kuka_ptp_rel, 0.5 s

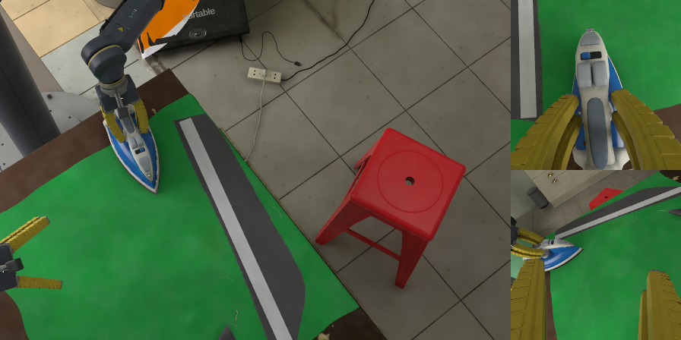R joints 36 73 -52 106 -71 47 -44, 541 -341 264, 36 75 -55, 65 -62 -43, 110. L joints 33 27 -68 123 56 -106 -101, 449 32 98, 39 -23 -89, -51 -86 0, 39. Camera 1071 -470 1818, -16 32 -93, 83 56 5

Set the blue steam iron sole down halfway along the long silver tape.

L: PTP_REL {A1 0.46, A2 -0.15, A3 0.09, A4 0.55, A5 0.97, A6 -1.12, A7 0.79}
L: GRIP(0.0)
